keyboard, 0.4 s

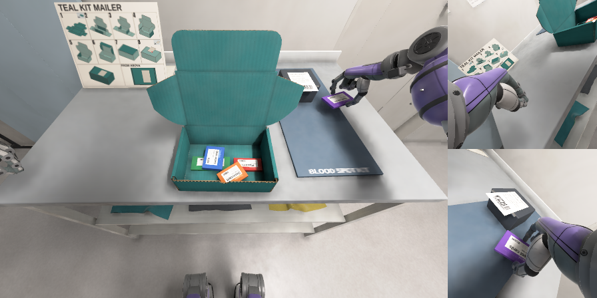R 404 353 468, 0 100 0, -39 0 92, 34, tips 16 14 121, 15 82 120, 6 45 62, -10 43 56. L -467 317 171, 8 98 16, -44 17 -88, 0, tips 14 -46 123, 21 -51 124, 5 -47 123, -10 -43 56. Base. Head 0 54. Camera 1231, 0 81 58, 100 0 0

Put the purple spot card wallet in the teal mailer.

R> a31 r21 s44 q13 x15
